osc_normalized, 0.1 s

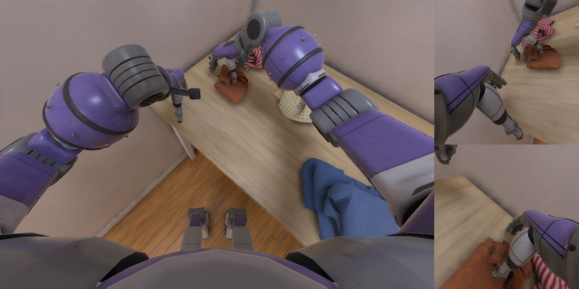R 602 -23 847, 0 0 -100, 58 82 0, 85, tips 15 -3 125, 21 96 125, 4 96 125, -12 97 122. L 420 104 922, 0 0 -100, -100 0 0, 96, tips 15 11 123, 21 -104 125, 4 -104 126, -12 -105 122. Base. Head 0 69. Camera 139 0 1298, 36 0 -93, 0 -100 0

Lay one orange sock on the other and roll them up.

[0.000, -0.003, -0.033, 0.000, 0.000, 0.000, -0.76, 0.000, 0.000, 0.000, 0.000, 0.000, 0.000, 0.000, 0.000, 0.000, 0.000, 0.000, 0.000, -0.006, 0.002, 0.000, 0.000, 0.000, 0.000, -1.00, 0.000, 0.000, 0.000, 0.000, 0.000, 0.000, 0.000, 0.000, 0.000, 0.000, 0.000, 0.000, 0.000, 0.000, 0.000, 0.000, 0.000]
